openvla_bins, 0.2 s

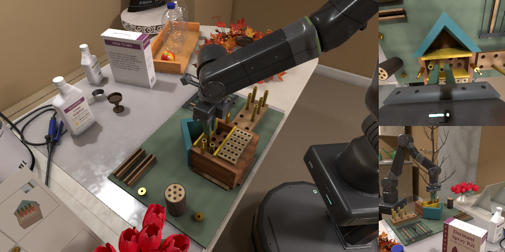R 61 10 703, 3 69 73, 57 -61 55, 14. Camera 671, -2 -69 -73

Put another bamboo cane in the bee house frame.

128 137 136 128 128 128 18
